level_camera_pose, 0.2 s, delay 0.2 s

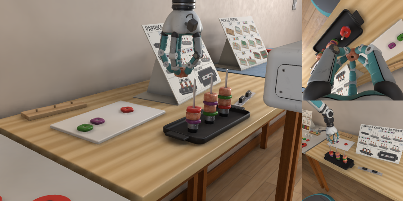R 81 162 851, -1 100 0, -69 -1 73, 28, tips 0 -23 147, 22 -7 146, 13 19 147, -12 17 147, -21 -7 146. Base. Camera 334, 0 29 96, 100 0 0
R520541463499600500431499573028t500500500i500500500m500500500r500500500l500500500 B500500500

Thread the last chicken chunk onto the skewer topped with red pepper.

R528534453500600501434500576014t500510495i488504494m494489494r506489494l511505494
